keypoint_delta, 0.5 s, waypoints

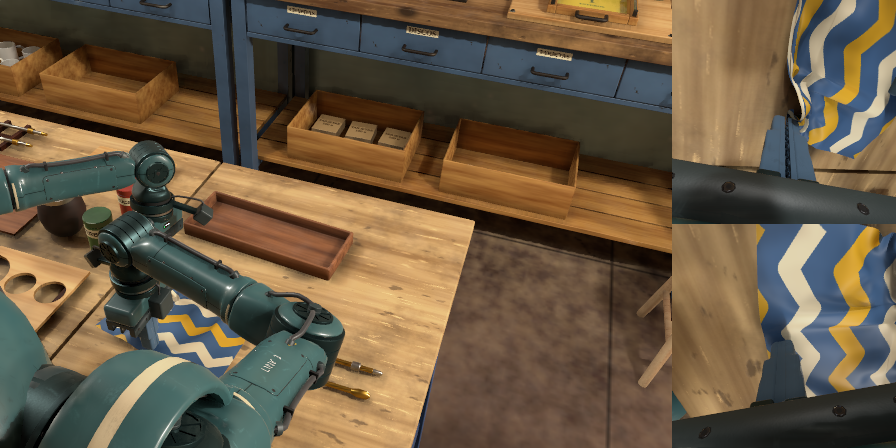R -261 803 684, 0 100 0, 32 0 95, 0. L -279 794 816, -6 98 -19, -31 -20 -93, 2. Base. Camera 816, 2 63 77, 100 -4 0

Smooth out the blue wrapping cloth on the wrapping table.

R500503492500500500500500500 L500500500501501505498499496 B500500500
